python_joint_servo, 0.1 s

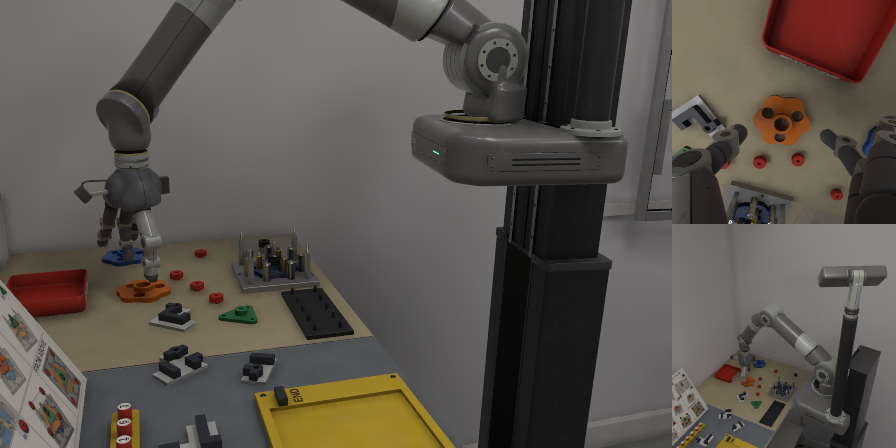R joints 1 56 -10 86 1 45 35, 671 -91 67, 0 0 -100, 44 -90 0, 100, tips 0 -62 176, 30 122 160, 0 61 178, -30 123 158. Torso joints 872. Base. Camera 500 1081 467, -16 -95 -28, -99 16 2
arm.servo_j([0.021, 0.972, -0.180, 1.505, 0.026, 0.793, 0.603])
arm.gripper.move(0.100)
arm.move_thumb(0.000, -0.062, 0.176)
arm.move_index(0.030, 0.122, 0.160)
arm.move_middle(0.000, 0.061, 0.178)
arm.move_ring(-0.030, 0.123, 0.158)
torso.move(0.872)
base.move(0.000, 0.000, 0.000)

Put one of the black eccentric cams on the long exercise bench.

arm.servo_j([0.033, 0.877, -0.171, 1.568, -0.015, 0.831, 0.521])
arm.move_thumb(0.000, -0.063, 0.176)
arm.move_index(0.030, 0.125, 0.156)
arm.move_ring(-0.030, 0.126, 0.156)
